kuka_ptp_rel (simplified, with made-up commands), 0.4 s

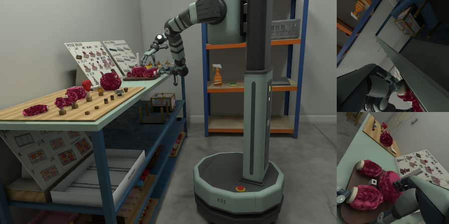R joints 100 6 8 47 -40 -33 -48, 639 -83 863, 5 10 -99, 33 94 11, 81, tips 13 -11 103, 18 89 104, 3 90 105, -11 90 102. L joints 85 -23 24 76 2 82 -114, 557 -96 817, 96 29 1, -29 96 0, 0, tips 12 -40 102, 20 -38 104, 4 -39 104, -8 -36 47. Torso joints 705. Base. Camera -397 1315 1026, 52 -80 -28, -85 -53 -7

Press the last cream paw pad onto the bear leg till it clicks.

R: PTP_REL {A1 0.40, A2 0.07, A3 -0.26, A4 0.71, A5 -0.14, A6 0.40, A7 -0.11}
R: GRIP(72.3)
R: SET_middle({middle_x 0.0, middle_y -1.4, middle_z 0.8})
L: PTP_REL {A1 -0.03, A2 -0.15, A3 0.67, A4 0.73, A5 0.44, A6 0.87, A7 -0.32}
L: SET_thumb({thumb_x -1.4, thumb_y 3.9, thumb_z 3.5})
L: SET_index({index_x 0.6, index_y -2.9, index_z 1.6})
L: SET_middle({middle_x 0.4, middle_y -1.9, middle_z 1.3})
